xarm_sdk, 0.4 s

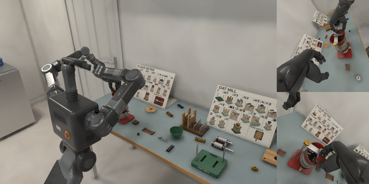R 411 117 257, 5 -3 -100, 100 0 5, 14, tips 14 31 124, 24 60 126, 7 61 125, -10 43 56, -22 42 51. L 456 345 306, 0 0 -100, -56 83 0, 36, tips 15 -21 125, 24 -72 126, 6 -72 125, -10 -40 66, -21 -39 60. Base. Camera -493 -1056 991, 62 64 -46, 70 -71 -6
right.set_servo_cartesian([410.7, 116.7, 257.0, 177.1, 1.8, 89.8])
right.set_gripper_position(128)
right.move_thumb(13.6, 30.6, 124.4)
right.move_index(24.0, 59.6, 125.9)
right.move_middle(6.6, 60.5, 125.3)
right.move_ring(-10.2, 42.7, 55.8)
right.move_little(-22.2, 41.6, 50.6)
left.set_servo_cartesian([456.3, 345.2, 305.8, 179.9, 0.2, -145.8])
left.set_gripper_position(321)
left.move_thumb(14.9, -20.8, 124.6)
left.move_index(23.8, -72.0, 125.5)
left.move_middle(6.3, -72.0, 125.4)
left.move_ring(-10.2, -40.1, 65.6)
left.move_little(-21.4, -39.0, 59.8)
base.move(0.0, 0.0, 0.0)

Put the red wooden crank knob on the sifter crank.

right.set_servo_cartesian([417.3, 103.0, 257.1, 177.2, 1.9, 89.5])
right.set_gripper_position(0)
right.move_thumb(17.9, 39.9, 122.1)
right.move_index(22.6, 54.6, 124.4)
right.move_middle(6.4, 56.3, 124.1)
right.move_ring(-10.4, 42.8, 55.6)
right.move_little(-22.0, 41.6, 50.5)
left.set_servo_cartesian([456.1, 344.5, 306.0, 179.9, 0.2, -145.8])
left.set_gripper_position(323)
left.move_thumb(14.8, -20.9, 124.6)
left.move_index(23.8, -71.4, 125.6)
left.move_middle(6.3, -72.1, 125.3)
left.move_ring(-10.2, -40.1, 65.7)
left.move_little(-20.9, -38.8, 59.5)
base.move(-0.1, 0.0, 0.0)
